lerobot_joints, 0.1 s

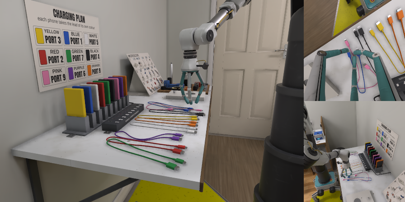R joints 38 74 -90 122 48 -60 31, 318 -356 45, -4 -1 -100, 87 49 -3, 19, tips 0 -29 200, 6 0 199, -11 6 200. Torso joints 520. Base. Camera 214 562 286, 30 -92 -25, -95 -30 -2
{"j1.pos": 38.0, "j2.pos": 74.1, "j3.pos": -89.6, "j4.pos": 122.1, "j5.pos": 48.3, "j6.pos": -59.7, "j7.pos": 30.6, "grip.pos": 11, "thumb_x.pos": 0.0, "thumb_y.pos": -28.7, "thumb_z.pos": 199.7, "index_x.pos": 6.2, "index_y.pos": -0.5, "index_z.pos": 199.2, "middle_x.pos": -11.5, "middle_y.pos": 6.5, "middle_z.pos": 199.8, "t1.pos": 519.6, "forward.pos": 0.0, "left.pos": 0.0, "turn_left.pos": 0.0}

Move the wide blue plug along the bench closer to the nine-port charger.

{"j1.pos": 37.9, "j2.pos": 73.0, "j3.pos": -87.6, "j4.pos": 120.6, "j5.pos": 50.5, "j6.pos": -60.9, "j7.pos": 40.8, "grip.pos": 11, "thumb_x.pos": 0.0, "thumb_y.pos": -28.9, "thumb_z.pos": 199.8, "index_x.pos": 6.1, "index_y.pos": -0.6, "index_z.pos": 199.3, "middle_x.pos": -11.6, "middle_y.pos": 6.5, "middle_z.pos": 199.9, "t1.pos": 519.6, "forward.pos": 0.0, "left.pos": 0.2, "turn_left.pos": 0.0}
